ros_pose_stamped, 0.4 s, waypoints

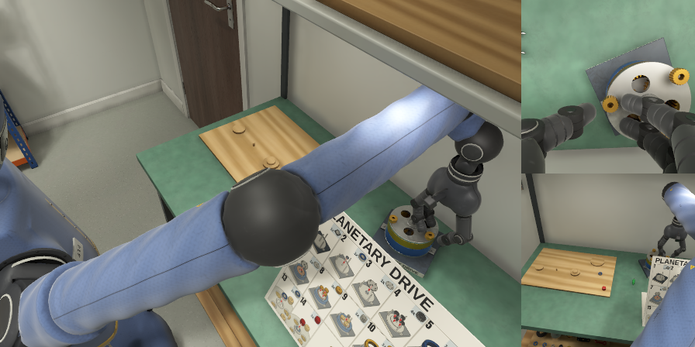R 890 -473 116, 0 -1 -100, 5 100 -1, 27, tips 0 -26 176, 15 24 177, -15 25 178. Base. Camera 293 -747 844, 34 62 -71, 87 -49 -2
pose: {position: {x: 0.8898, y: -0.4726, z: 0.1164}, orientation: {x: -0.026, y: -1.000, z: 0.003, w: 0.000}}
gripper: {position: 0.0273}
thumb: {thumb_x: 0.0000, thumb_y: -0.0256, thumb_z: 0.1761}
index: {index_x: 0.0152, index_y: 0.0239, index_z: 0.1775}
middle: {middle_x: -0.0152, middle_y: 0.0246, middle_z: 0.1778}
base: {forward: 0.0000, left: 0.0000, turn_left: 0.000}

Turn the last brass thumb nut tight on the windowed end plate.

pose: {position: {x: 0.8903, y: -0.4678, z: 0.1169}, orientation: {x: 0.369, y: -0.929, z: 0.000, w: 0.000}}
gripper: {position: 0.0275}
thumb: {thumb_x: 0.0000, thumb_y: -0.0257, thumb_z: 0.1761}
index: {index_x: 0.0152, index_y: 0.0240, index_z: 0.1774}
middle: {middle_x: -0.0152, middle_y: 0.0245, middle_z: 0.1778}
